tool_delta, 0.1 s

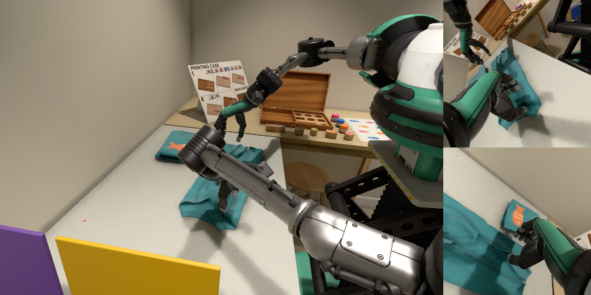R 44 329 704, 0 100 0, -96 0 27, 42, tips 15 18 124, 21 75 125, 4 75 125, -12 76 122, -27 78 109. L 33 366 428, 2 100 6, -38 6 -92, 42, tips 15 -18 124, 21 -75 125, 4 -75 125, -13 -76 121, -27 -78 109. Base. Camera 438, 2 47 88, 100 -5 0

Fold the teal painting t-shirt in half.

R519509498500500481501t500500500i500500500m500500500r500500500l500500500 L502501498500500499499t500500500i500500500m500500500r500500500l500500500 B500500500
